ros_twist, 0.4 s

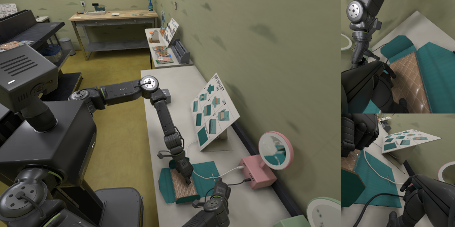R 656 -101 23, 22 19 -96, 43 86 27, 32, tips 13 9 91, 13 70 92, 5 37 63, -8 34 55, -18 33 50. L 509 -20 10, 2 -2 -100, -52 86 -3, 31, tips 11 -9 91, 13 -70 91, 5 -36 63, -8 -34 55, -18 -33 50. Base. Camera 429 -382 759, 5 74 -67, 100 -6 0

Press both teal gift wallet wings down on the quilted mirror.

right_twist: {linear: {x: 0.051, y: 0.027, z: -0.036}, angular: {x: -0.09, y: -0.04, z: 0.00}}
right_gripper: {position: 0.032}
right_thumb: {thumb_x: 0.000, thumb_y: 0.000, thumb_z: 0.000}
right_index: {index_x: 0.000, index_y: 0.000, index_z: 0.000}
right_middle: {middle_x: 0.000, middle_y: 0.000, middle_z: 0.000}
right_ring: {ring_x: 0.000, ring_y: 0.000, ring_z: 0.000}
right_little: {little_x: 0.000, little_y: 0.000, little_z: 0.000}
left_twist: {linear: {x: 0.000, y: 0.001, z: 0.000}, angular: {x: 0.00, y: 0.00, z: 0.00}}
left_gripper: {position: 0.033}
left_thumb: {thumb_x: 0.000, thumb_y: 0.000, thumb_z: 0.000}
left_index: {index_x: 0.000, index_y: 0.000, index_z: 0.000}
left_middle: {middle_x: 0.000, middle_y: 0.000, middle_z: 0.000}
left_ring: {ring_x: 0.000, ring_y: 0.000, ring_z: 0.000}
left_little: {little_x: 0.000, little_y: 0.000, little_z: 0.000}
cmd_vel: {linear: {x: 0.000, y: 0.000}, angular: {z: 0.000}}
